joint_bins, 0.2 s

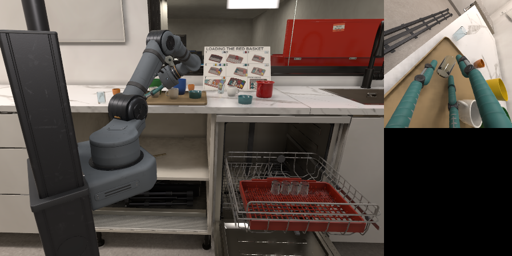R joints -54 30 35 85 8 119 -81, 330 443 738, -68 52 -51, -41 31 86, 59. Torso joints 589. Base. Camera -113 -624 958, 55 77 -33, 81 -58 0

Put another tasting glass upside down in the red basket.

128 128 128 128 129 127 128 40 128 128 128 128
